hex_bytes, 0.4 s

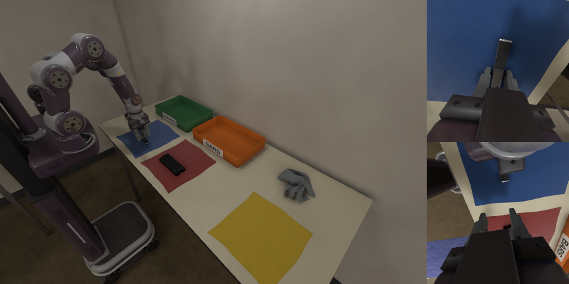R -399 648 884, 0 100 0, 72 0 70, 50. L -463 743 997, 0 100 0, -73 0 -68, 32. Base. Camera 760, -2 62 78, 100 3 0

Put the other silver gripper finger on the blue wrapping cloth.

8008008008008008007707E580669E8018017E39A4800800800
